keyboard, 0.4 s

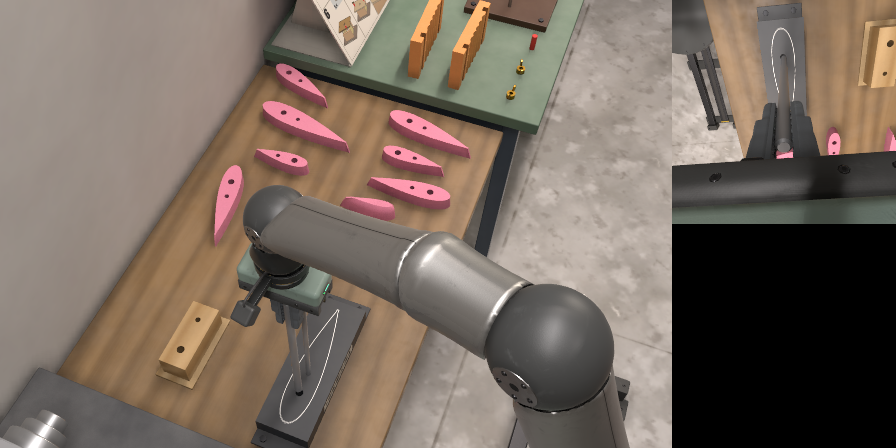R -77 940 523, 0 100 0, -92 0 38, 11. Base. Camera 1985, -1 81 58, 100 2 0

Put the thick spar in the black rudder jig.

> f6 s2 x11
